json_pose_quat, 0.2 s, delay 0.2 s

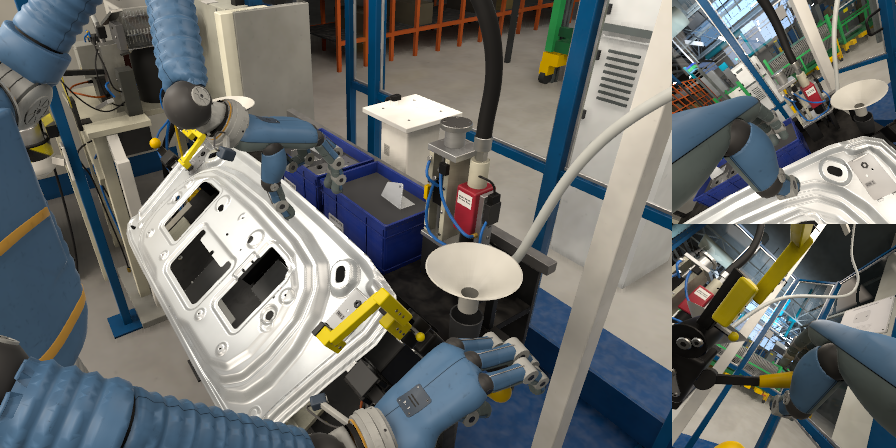R 1005 33 150, 69 49 -53, 43 31 85, 70, tips 27 27 198, 37 123 200, 7 123 199, -22 124 194. L 625 347 288, 19 18 -96, -68 -69 -26, 88, tips 27 -18 198, 42 -132 200, 11 -132 200, -19 -65 106. Camera 890 -553 811, -19 82 -54, 98 21 -3
{"right": {"position": [1.005, 0.033, 0.150], "rotation": [0.222, 0.402, 0.777, 0.430], "gripper": 0.070, "thumb": [0.027, 0.027, 0.198], "index": [0.037, 0.123, 0.200], "middle": [0.007, 0.123, 0.199], "ring": [-0.022, 0.124, 0.194]}, "left": {"position": [0.625, 0.347, 0.288], "rotation": [0.122, -0.916, 0.378, -0.052], "gripper": 0.088, "thumb": [0.027, -0.018, 0.198], "index": [0.042, -0.132, 0.200], "middle": [0.011, -0.132, 0.200], "ring": [-0.019, -0.065, 0.106]}}

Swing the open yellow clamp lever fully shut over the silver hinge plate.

{"right": {"position": [1.005, 0.032, 0.149], "rotation": [0.221, 0.402, 0.777, 0.431], "gripper": 0.065, "thumb": [0.027, 0.032, 0.198], "index": [0.037, 0.118, 0.200], "middle": [0.007, 0.118, 0.199], "ring": [-0.022, 0.119, 0.194]}, "left": {"position": [0.625, 0.346, 0.289], "middle": [0.011, -0.131, 0.200]}}
